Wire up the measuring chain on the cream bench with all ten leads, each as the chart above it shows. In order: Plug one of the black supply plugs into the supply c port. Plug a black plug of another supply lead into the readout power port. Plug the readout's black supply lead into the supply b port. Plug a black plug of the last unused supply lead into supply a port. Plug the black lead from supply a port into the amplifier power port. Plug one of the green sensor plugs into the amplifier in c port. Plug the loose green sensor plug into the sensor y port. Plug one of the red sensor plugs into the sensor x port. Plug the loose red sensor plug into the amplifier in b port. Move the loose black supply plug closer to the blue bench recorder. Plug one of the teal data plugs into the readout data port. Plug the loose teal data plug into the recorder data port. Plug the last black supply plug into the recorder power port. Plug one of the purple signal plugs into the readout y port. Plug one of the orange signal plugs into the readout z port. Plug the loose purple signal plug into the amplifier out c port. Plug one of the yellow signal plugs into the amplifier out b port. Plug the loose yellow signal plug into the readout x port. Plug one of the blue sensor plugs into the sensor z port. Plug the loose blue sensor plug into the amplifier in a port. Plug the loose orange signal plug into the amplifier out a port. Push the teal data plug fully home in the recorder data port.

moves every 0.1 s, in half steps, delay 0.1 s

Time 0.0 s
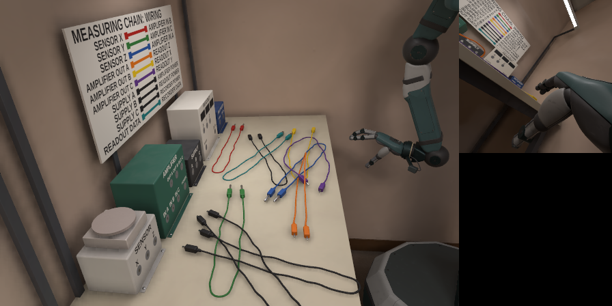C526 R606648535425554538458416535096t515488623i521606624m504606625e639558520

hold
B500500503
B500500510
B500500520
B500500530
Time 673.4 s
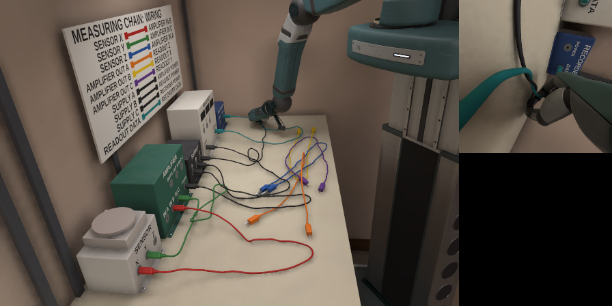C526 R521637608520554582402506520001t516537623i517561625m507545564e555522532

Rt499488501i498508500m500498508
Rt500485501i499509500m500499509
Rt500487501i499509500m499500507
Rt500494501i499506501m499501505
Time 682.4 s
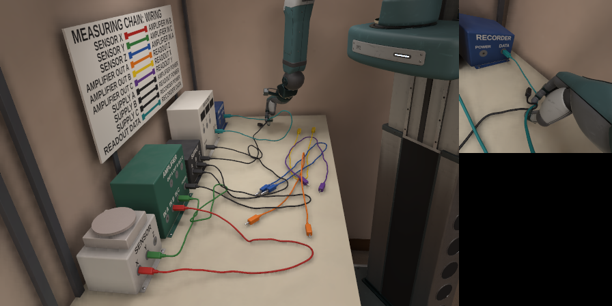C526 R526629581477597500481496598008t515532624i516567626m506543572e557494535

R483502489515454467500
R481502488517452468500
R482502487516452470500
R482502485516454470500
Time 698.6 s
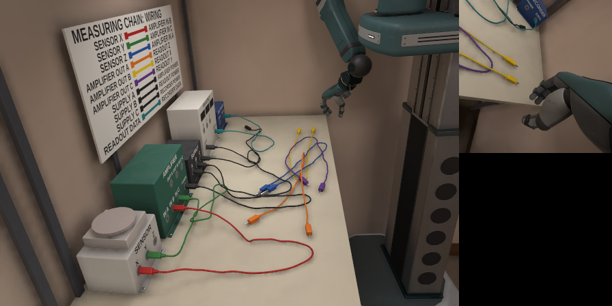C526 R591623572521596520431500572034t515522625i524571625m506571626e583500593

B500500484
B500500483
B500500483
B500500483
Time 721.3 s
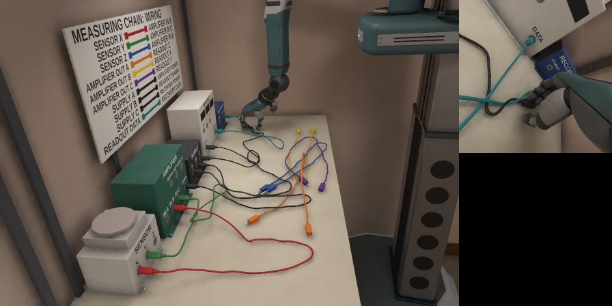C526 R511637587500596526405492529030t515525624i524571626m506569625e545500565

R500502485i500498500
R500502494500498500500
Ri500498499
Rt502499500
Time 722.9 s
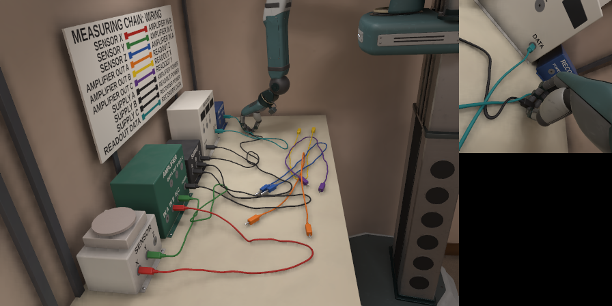C526 R509637584499597522405492531008t516538622i524562624m506561624e544500563

Rt500509497i499494498
Rt501512496i499492498m500493497
Rt500510497i499494498m500494498
Rt500511496i499493498
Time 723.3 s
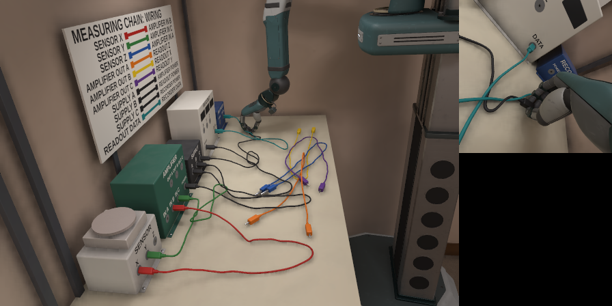C526 R509637584499597522405492531008t516538623i523561625m506560624e544500563

Rt501514495i499492498m500492497
R503500503500502500500t501517493i499490497m499491496
R506498513500504500500
R512494524500506500500t501514495i499491497m499492497
R519492534500508500500t500510497i499493498m500494498
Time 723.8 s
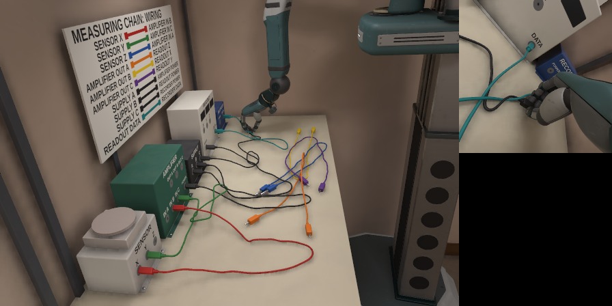C526 R510637585500598522406492533007t516539622i524561625m506559624e545499565

R525494538500510500500t500511496
R532496540500512500500
R534498542500512500500
R537498543500512500500
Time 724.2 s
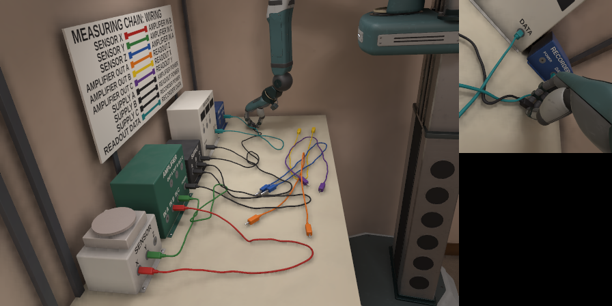C526 R516636593501598522409492540007t516538623i524561625m506559624e549498570

R537500543500512500500
R536502541500512500500
R533502538500512500500
R529504533500510500500
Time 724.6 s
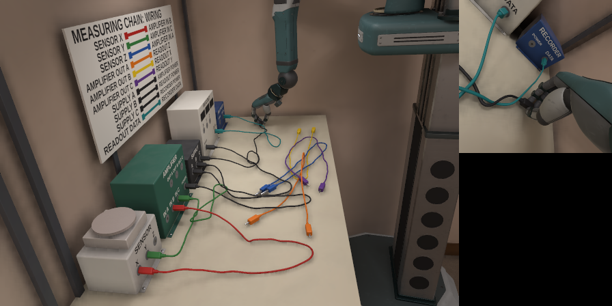C526 R523636602503598522413492548007t516538623i524561625m506559624e554498576

R525506526502508499500
R519506519
R511504513500504500500
R504502507500502500500
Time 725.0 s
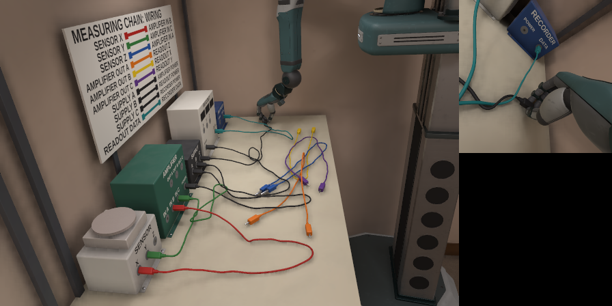C526 R528637607504597522415492552007t516538623i524561625m506559624e557500579

Rt501513495i499492497m500493497
Rt501515495i499491497m500492497
Rt501517493i498490496m499491496
Rt501511496i499494498m499494498
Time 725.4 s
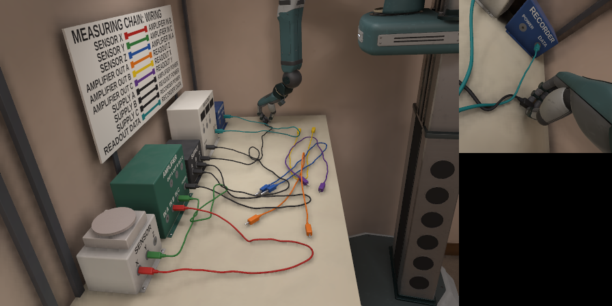C526 R528637608504597522416492553007t516538623i524561625m507559625e557500579

Rt500502500i500499500m500499500
Rt500498500i500502500m501502500
Rt500496500i500504500m500504500
Rt500491500i500508500m500509500
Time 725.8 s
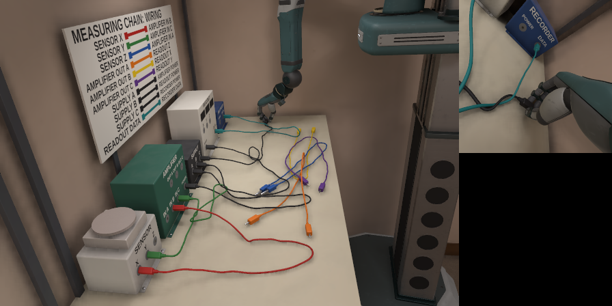C526 R528637608504597522416492553010t516536623i524563625m506560624e557500579

Rt499488500i500508500m500511500
Rt499488501i500504500m500507500
Rt499490501
Rt499492501
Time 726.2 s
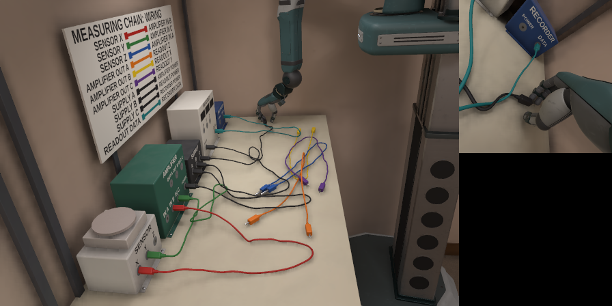C526 R528637608504597522416492553030t515525623i524570625m506570625e557500579

Rt500494501
Rm500500501
hold
hold
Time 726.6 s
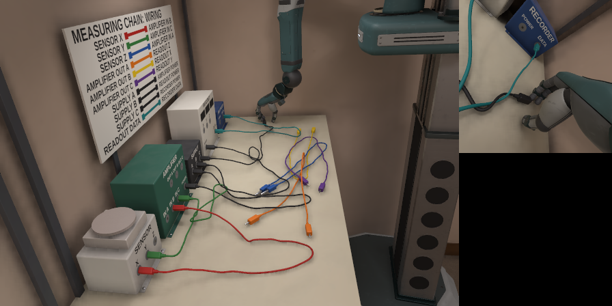C526 R528637608505597522416492553034t514521624i524570625m506571625e557499579

R500494500t501498501
R497484499
R494478495500498500500t500502500
R494476489502496499500t500504500
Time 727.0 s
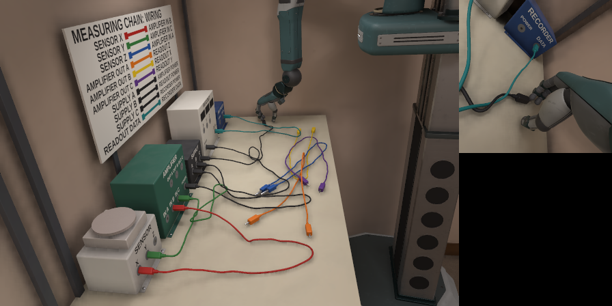C526 R528635608504597522415492553036t515519625i524570625m506570626e557497579

R495476483504492501500
R497480476506490498500
R497486476504492499500
R498490480504494501500
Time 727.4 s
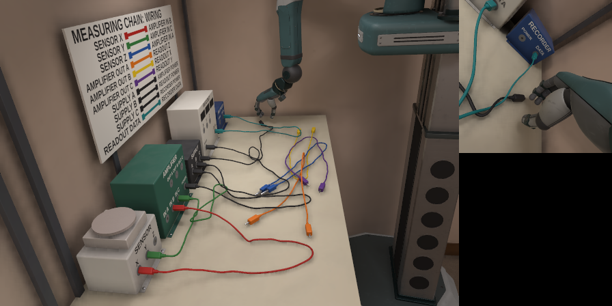C526 R527630604504597525412491547032t515523625i524570625m506570626e555493576

R500496487
R499500496500498500500
hold
R500500500500500500500
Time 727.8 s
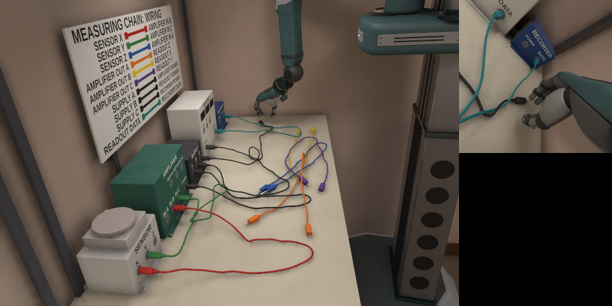C526 R527629601503596527411490545032t515523625i524570625m506570626e555492576

R498500501t500498500i500502501m500502500
R486506496501494497500
R473516494503488495500i500502500
R470524493503488495500
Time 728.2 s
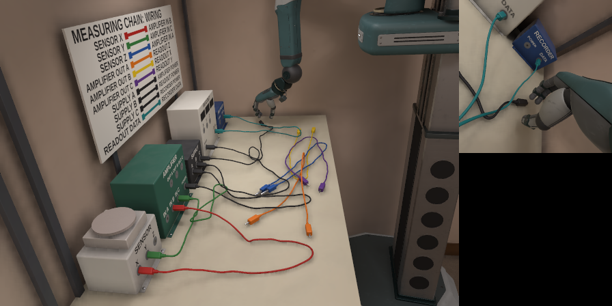C526 R524631601503596528409491541036t515521625i524572626m506572626e553494574

R474528491501490496500
R484528495501494497500
R495526497
R499516498
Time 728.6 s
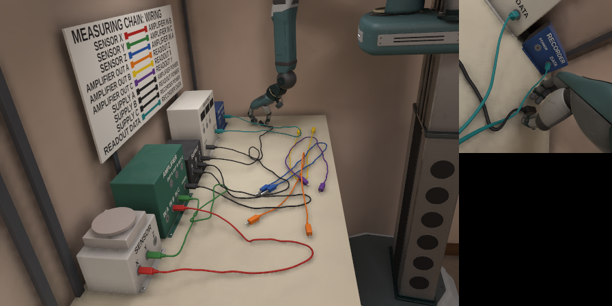C526 R520636600504596529407493537036t515521625i524572625m506572626e552498573

hold
Rt501513500i500488500m500488500
Rm500487500
Rt501513500i500488500m500488500
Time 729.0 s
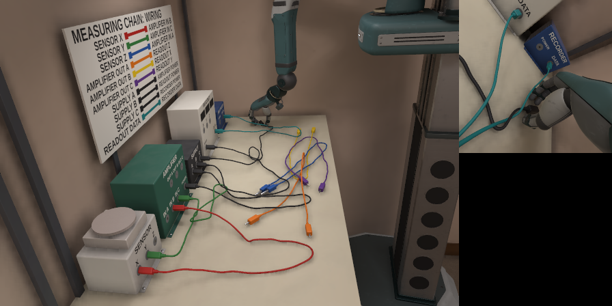C526 R520637600504596529407493537020t514529625i524564626m506563626e552500573

Rt502510497i499496499m500497498
Rt503522491i498491496m499492494
Rt505535483i497482493m499482491
Rt504533484i497481493m499481492
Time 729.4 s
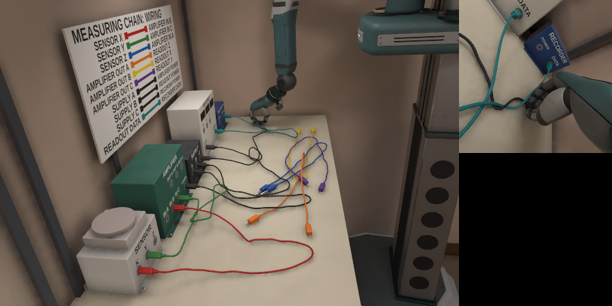C526 R520637600504596529407493537008t516537623i524560625m507561624e551500573

Rt504533484m498481492
Rt504534483
Rt504532484i497483493
Rt503529486i498484494m503486493
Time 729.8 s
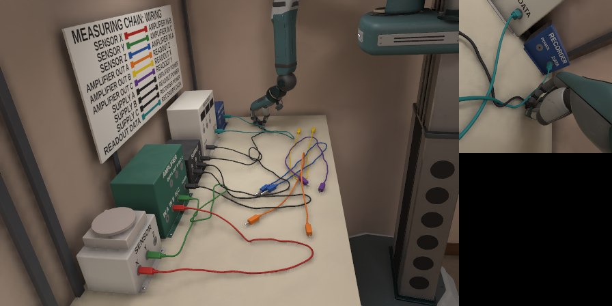C526 R520637600504596529407492537007t517536624i523559625m501557624e551500573

Rt502528487i498485494m504488494
Rt502527488i498486495
R502502499t501525490i498487496m501488495
R500486500499500498500t500522491i498488496m501489495
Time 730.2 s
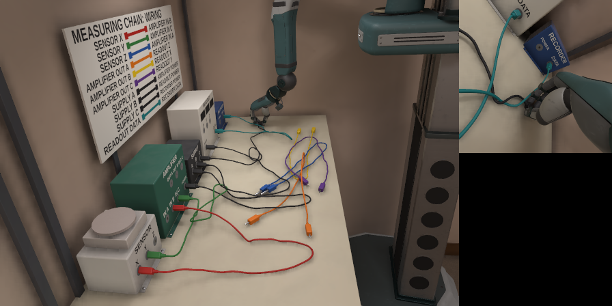C526 R520637600504596529407493537008t518536624i524559626m505558625e551500573

R500468500501496497500t500520492i498489496m500490495
R493454498504490492500t499515495i498492497m500492497
R490450495506480486500t499511497i498494498m499494498
R483460493510470478500t499511497i499494498
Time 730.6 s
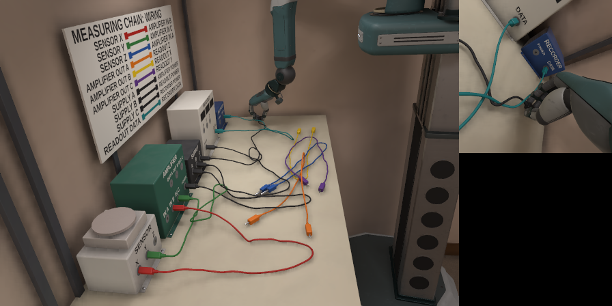C526 R519628599507594532404497529009t517535624i524559626m506559626e551491571

R477470488512460471500t499511497
R475476487513454469500t499510497i499495498m500495498
R474480485515452468500
R474482485513450469500t500509498i499496499m500496498
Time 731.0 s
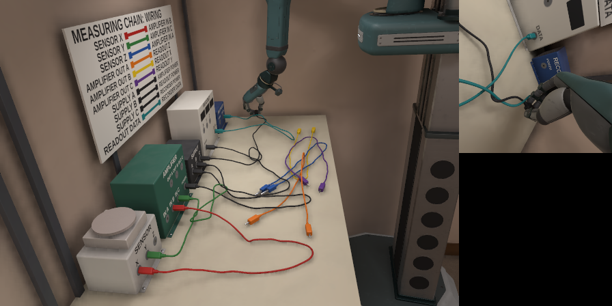C526 R514623597515588546402518497009t516534625i524558625m506558626e549483566

R474480485514450471500
R476484484512448471500t500510497i499495499m500495498
R476490484512448471500t500509497m500496498
R474496485511448474500i499496499
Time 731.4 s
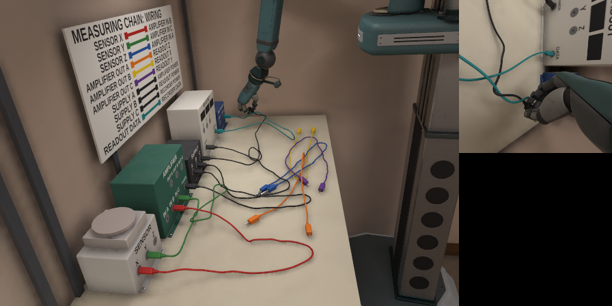C526 R509619594513579560417541463010t516534625i524558626m506559626e547480562

R477502486511446474500t500508498
R479506486511446474500t500509497
R477508486509446476500t500510497i499495498m500495498
R477508486507446477500
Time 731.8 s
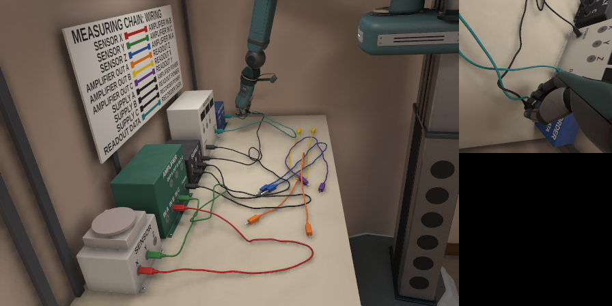C526 R503620592500572569447559438010t516534625i524558626m507559625e544482558

R477510488505446477500t500512497i499494498m499494498
R476514491504452480500t500513496i499493498m499493497
R471516494503458484500t500514496
R466524498503470489500t500513496i499494498
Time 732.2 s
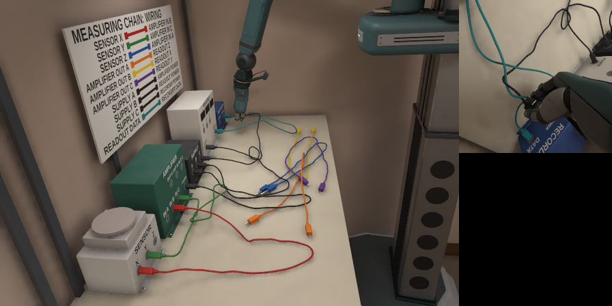C526 R497623590485571569482567428009t516534625i524558626m506559626e542487556

R463530501501484496500t500511497m500494498
R466528504499492498500t500510497i499495498
R472522505t499507498i500496499m500496499
R484514501
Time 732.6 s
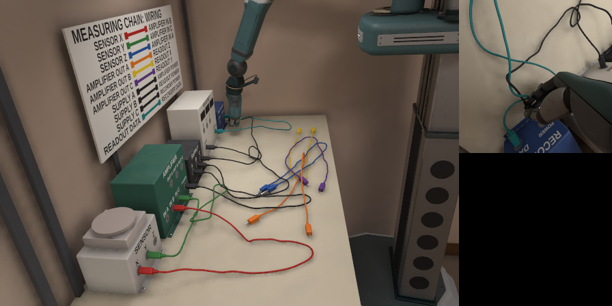C526 R490628591482571568491567427010t516534625i524559626m506559626e540496555

Rt499506498i500497499
Rm500496498
hold
hold
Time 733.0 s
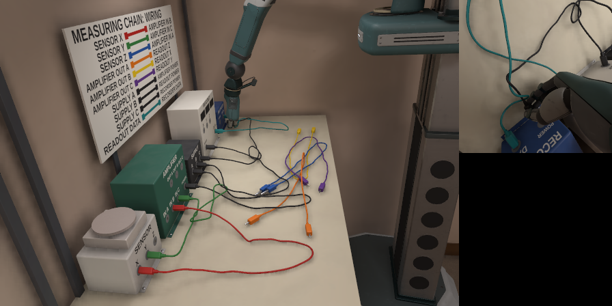C526 R489629590482571568490567427010t516534625i524559626m507559626e540497555

Rt499509498i499496499m500495498
Rt500510498i499495499
R499500503m499495498
Rt499509497
